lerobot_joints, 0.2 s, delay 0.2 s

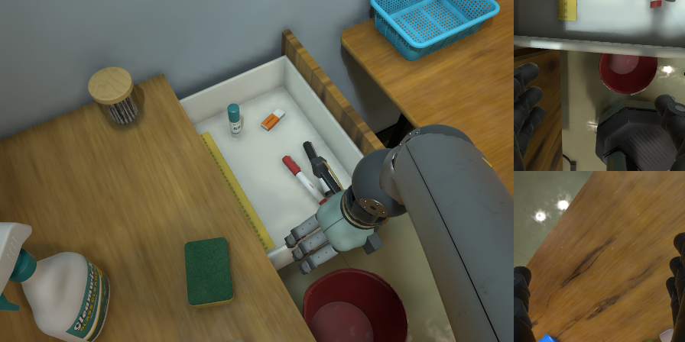R joints 137 -13 -125 56 -84 62 57, 558 42 1031, 0 0 -100, 0 100 0, 126, tips 0 -75 145, 23 74 147, 0 74 147, -23 74 147. L joints 21 136 -49 124 -50 15 -120, 260 605 826, 4 15 -99, 70 -71 -8, 106, tips 0 63 145, 23 -61 147, 0 -61 147, -23 -61 147. Torso joints 543. Camera -3 633 1496, 46 16 -88, 29 -96 -3
{"right_j1.pos": 136.6, "right_j2.pos": -12.7, "right_j3.pos": -125.5, "right_j4.pos": 56.4, "right_j5.pos": -84.1, "right_j6.pos": 62.0, "right_j7.pos": 56.9, "right_grip.pos": 100, "right_thumb_x.pos": 0.0, "right_thumb_y.pos": -75.3, "right_thumb_z.pos": 145.1, "right_index_x.pos": 23.0, "right_index_y.pos": 73.6, "right_index_z.pos": 146.7, "right_middle_x.pos": 0.0, "right_middle_y.pos": 73.6, "right_middle_z.pos": 146.7, "right_ring_x.pos": -23.0, "right_ring_y.pos": 73.6, "right_ring_z.pos": 146.7, "left_j1.pos": 20.9, "left_j2.pos": 135.7, "left_j3.pos": -49.0, "left_j4.pos": 124.5, "left_j5.pos": -49.6, "left_j6.pos": 14.7, "left_j7.pos": -120.4, "left_grip.pos": 84, "left_thumb_x.pos": 0.0, "left_thumb_y.pos": 62.7, "left_thumb_z.pos": 145.3, "left_index_x.pos": 23.0, "left_index_y.pos": -61.2, "left_index_z.pos": 146.9, "left_middle_x.pos": 0.0, "left_middle_y.pos": -60.9, "left_middle_z.pos": 146.7, "left_ring_x.pos": -23.0, "left_ring_y.pos": -60.9, "left_ring_z.pos": 146.7, "t1.pos": 543.1}

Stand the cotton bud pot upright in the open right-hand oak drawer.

{"right_j1.pos": 136.7, "right_j2.pos": -12.7, "right_j3.pos": -125.5, "right_j4.pos": 56.4, "right_j5.pos": -84.1, "right_j6.pos": 62.1, "right_j7.pos": 56.8, "right_grip.pos": 100, "right_thumb_x.pos": 0.0, "right_thumb_y.pos": -75.3, "right_thumb_z.pos": 145.1, "right_index_x.pos": 23.0, "right_index_y.pos": 73.6, "right_index_z.pos": 146.8, "right_middle_x.pos": 0.0, "right_middle_y.pos": 73.6, "right_middle_z.pos": 146.8, "right_ring_x.pos": -23.0, "right_ring_y.pos": 73.6, "right_ring_z.pos": 146.8, "left_j1.pos": 20.0, "left_j2.pos": 134.6, "left_j3.pos": -42.2, "left_j4.pos": 111.1, "left_j5.pos": -57.2, "left_j6.pos": 17.3, "left_j7.pos": -115.9, "left_grip.pos": 84, "left_thumb_x.pos": 0.0, "left_thumb_y.pos": 63.0, "left_thumb_z.pos": 145.2, "left_index_x.pos": 23.0, "left_index_y.pos": -61.4, "left_index_z.pos": 147.0, "left_middle_x.pos": 0.0, "left_middle_y.pos": -60.9, "left_middle_z.pos": 147.2, "left_ring_x.pos": -23.0, "left_ring_y.pos": -60.9, "left_ring_z.pos": 147.2, "t1.pos": 542.7}
